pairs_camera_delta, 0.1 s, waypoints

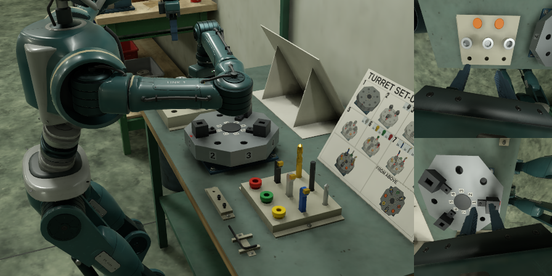R 12 -101 1472, 5 88 47, -83 30 -47, 26. L -114 -358 1764, 5 88 47, 12 47 -88, 54. Base. Camera 798, -4 -88 -47

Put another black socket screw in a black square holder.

R: position x=+5 y=+52 z=-87 rotation rx=-0.7 ry=-12.1 rz=-5.7 | L: position x=+1 y=+1 z=+0 rotation rx=+0.0 ry=+0.4 rz=+0.4 | base forward=+0 left=+0 turn_left=+0.0
